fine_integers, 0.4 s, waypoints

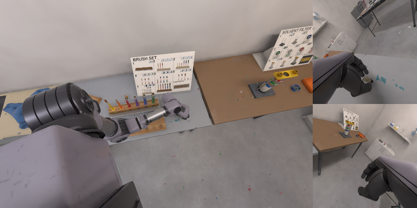R 440 -311 1120, 0 1 -100, 100 0 0, 24, tips 15 27 124, 22 66 125, 5 66 125, -11 40 66, -27 38 60. L 451 208 820, 9 8 -99, -64 77 0, 26, tips 15 -27 124, 22 -67 125, 5 -67 125, -11 -40 66, -27 -38 59. Base. Head 64 68. Camera 185 51 1684, 16 34 -93, 90 -44 0
44037,-31100,111972,-22164,-22187,-61,2355,1511,2729,12400,2215,6580,12498,500,6587,12509,-1129,3979,6554,-2709,3786,5963,45066,20765,81999,-10279,28494,671,2552,1473,-2664,12417,2226,-6701,12535,500,-6732,12503,-1128,-3977,6568,-2708,-3777,5945,0,0,0,11197,11884

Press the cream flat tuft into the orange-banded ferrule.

44032,-31092,111971,-22161,-22185,-65,2395,1508,2651,12399,2257,6561,12495,500,6644,12499,-1143,3975,6517,-2742,3798,5909,45100,20758,81109,-10274,28468,660,2436,1478,-2817,12417,2202,-6551,12535,500,-6577,12502,-1150,-3987,6540,-2748,-3825,5893,0,4,0,11190,11884
